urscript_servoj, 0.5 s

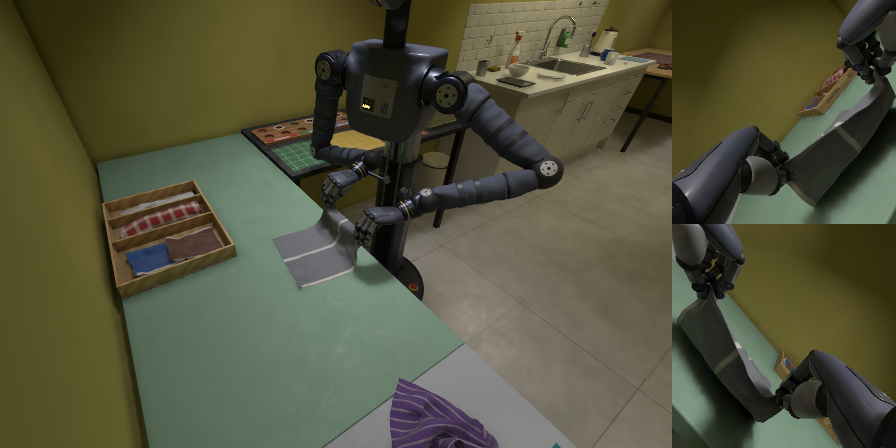R joints 0 13 -76 119 -69 -96 63, 335 -21 96, 53 -25 -81, 84 -3 55, 0, tips 12 43 125, 17 52 126, 4 51 125, -13 47 122, -27 49 110. L joints 2 66 -49 127 -42 -20 81, 421 168 103, 53 -25 -81, -60 57 -56, 0, tips 16 -43 124, 21 -56 126, 3 -50 125, -12 -47 121, -28 -49 110. Torso joints 757. Base. Camera 1058 568 732, -63 -48 -61, -62 78 2
servoj([0.0072, 0.2249, -1.3300, 2.0794, -1.1991, -1.6758, 1.0955]) # right
rq_move(255) # right
set_thumb([0.012, 0.043, 0.125]) # right
set_index([0.017, 0.052, 0.126]) # right
set_middle([0.004, 0.051, 0.125]) # right
set_ring([-0.013, 0.047, 0.122]) # right
set_little([-0.027, 0.049, 0.110]) # right
servoj([0.0372, 1.1537, -0.8532, 2.2097, -0.7400, -0.3554, 1.4122]) # left
rq_move(255) # left
set_thumb([0.016, -0.043, 0.124]) # left
set_index([0.021, -0.056, 0.126]) # left
set_middle([0.003, -0.050, 0.125]) # left
set_ring([-0.012, -0.047, 0.121]) # left
set_little([-0.028, -0.049, 0.110]) # left
set_torso([0.757])
set_base([0.000, 0.000, 0.0000])

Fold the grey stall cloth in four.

servoj([0.0493, 0.2177, -1.1520, 2.2156, -0.9091, -1.6749, 0.9371]) # right
set_thumb([0.018, 0.067, 0.114]) # right
set_index([0.020, 0.036, 0.119]) # right
set_middle([0.005, 0.044, 0.122]) # right
set_little([-0.027, 0.050, 0.109]) # right
servoj([0.6032, 1.1586, -1.2380, 2.2283, 0.0087, -0.5109, 0.9625]) # left
rq_move(253) # left
set_thumb([0.016, -0.057, 0.119]) # left
set_index([0.020, -0.047, 0.123]) # left
set_middle([0.004, -0.046, 0.124]) # left
set_base([0.000, 0.000, -0.0003])
